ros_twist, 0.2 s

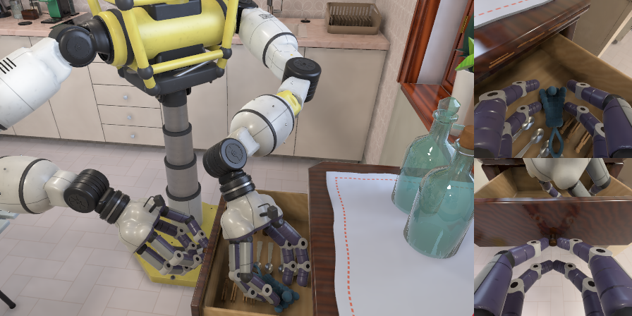R 654 -336 17, 59 55 -59, 68 -73 0, 14, tips 29 -20 234, 29 20 234, -29 9 231, -29 -10 231. L 881 -247 46, 68 -4 -74, -5 -100 0, 62, tips 29 44 235, 29 -44 234, -29 -41 233, -29 41 233. Camera 1236 -675 771, -65 53 -55, 64 77 0

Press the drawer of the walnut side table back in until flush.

right_twist: {linear: {x: 0.000, y: 0.000, z: 0.000}, angular: {x: 0.00, y: 0.00, z: 0.00}}
right_gripper: {position: 0.000}
right_thumb: {thumb_x: 0.000, thumb_y: 0.000, thumb_z: 0.000}
right_index: {index_x: 0.000, index_y: 0.000, index_z: 0.000}
right_middle: {middle_x: 0.000, middle_y: 0.000, middle_z: 0.000}
right_ring: {ring_x: 0.000, ring_y: 0.000, ring_z: 0.000}
left_twist: {linear: {x: 0.000, y: 0.000, z: 0.000}, angular: {x: 0.00, y: 0.00, z: 0.00}}
left_gripper: {position: 0.062}
left_thumb: {thumb_x: 0.000, thumb_y: 0.000, thumb_z: 0.000}
left_index: {index_x: 0.000, index_y: 0.000, index_z: 0.000}
left_middle: {middle_x: 0.000, middle_y: 0.000, middle_z: 0.000}
left_ring: {ring_x: 0.000, ring_y: 0.000, ring_z: 0.000}
